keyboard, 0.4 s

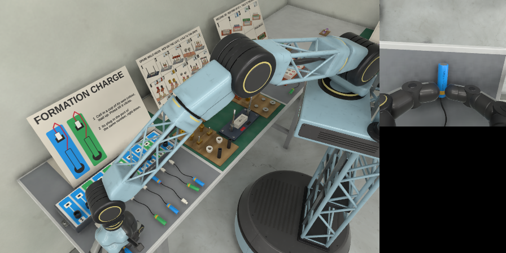R -197 907 369, 3 100 -2, -65 0 -76, 6, tips 0 -17 158, 30 112 167, 0 13 160, -30 112 167. Base. Camera 915, 0 70 71, 100 -1 0

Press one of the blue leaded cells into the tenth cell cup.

> z10 thumb 0 -6 0 index 0 1 -1 middle 0 6 0 ring 0 1 -1
